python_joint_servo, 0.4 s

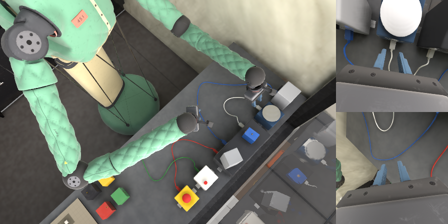R joints 39 42 -55 110 71 -71 27, 695 -95 156, 5 52 -86, 43 -78 -45, 31. L joints 34 9 -25 79 20 -86 3, 928 113 82, 31 -11 -94, -34 -94 0, 33. Torso joints 900. Base. Camera 825 -440 1336, -22 24 -95, 89 44 -9
right.servo_j([0.684, 0.735, -0.962, 1.911, 1.243, -1.231, 0.470])
right.gripper.move(0.031)
left.servo_j([0.587, 0.162, -0.431, 1.371, 0.355, -1.501, 0.048])
left.gripper.move(0.033)
torso.move(0.900)
base.move(0.000, 0.000, 0.000)

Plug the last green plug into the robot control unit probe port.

right.servo_j([0.667, 0.865, -1.030, 2.006, 1.276, -1.280, 0.053])
left.servo_j([0.587, 0.170, -0.425, 1.412, 0.362, -1.541, 0.055])
